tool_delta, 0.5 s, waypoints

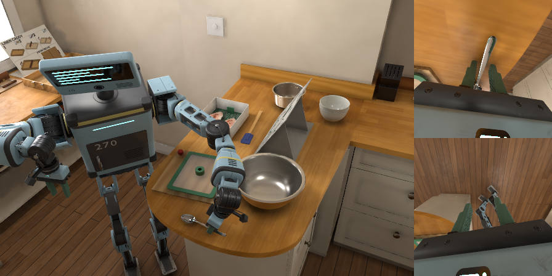R -591 913 949, 0 100 1, -97 0 23, 46. L -43 1090 909, -32 93 18, -46 1 -89, 25. Base. Camera 1107, -3 59 81, 100 6 0

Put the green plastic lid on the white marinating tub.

R500500500 L489500471500500500505
